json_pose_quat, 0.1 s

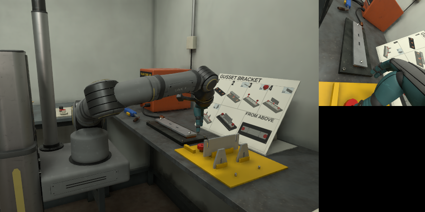R 423 -158 88, 0 2 -100, 64 77 1, 70, tips 13 -2 105, 17 81 106, 3 81 106. Base. Camera -94 -807 336, 47 86 -21, 88 -47 1
{"arm": {"position": [0.423, -0.158, 0.088], "rotation": [0.002, -0.339, -0.941, -0.008], "gripper": 0.070, "thumb": [0.013, -0.002, 0.105], "index": [0.017, 0.081, 0.106], "middle": [0.003, 0.081, 0.106]}, "base": [0.000, 0.000, 0.000]}

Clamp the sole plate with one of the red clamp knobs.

{"arm": {"position": [0.419, -0.184, 0.089], "rotation": [0.000, -0.288, -0.958, -0.002], "middle": [0.003, 0.081, 0.105]}}
